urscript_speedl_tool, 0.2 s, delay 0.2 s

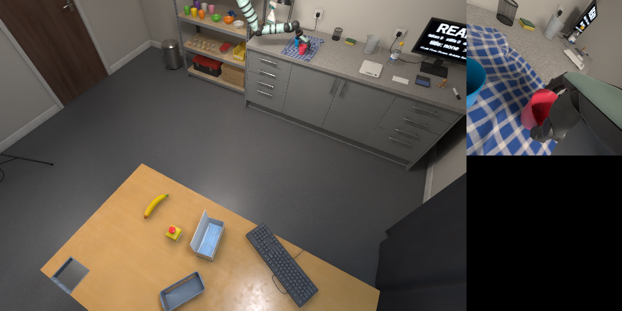R 659 1308 2244, 0 100 0, 99 0 -16, 66, tips 14 6 124, 24 87 125, 5 88 125, -14 82 122, -35 82 110. Base. Camera 1442, 0 80 59, 100 0 0

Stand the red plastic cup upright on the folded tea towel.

speedl(in_tool([0.000, 0.000, 0.000, 0.00, 0.00, 0.00]), a=5)
rq_move(119)
set_thumb([0.002, -0.022, 0.000])
set_index([0.000, 0.009, -0.001])
set_middle([0.000, 0.012, 0.003])
set_ring([0.000, 0.000, 0.000])
set_little([0.000, 0.000, 0.000])
set_base([0.000, 0.000, 0.00])
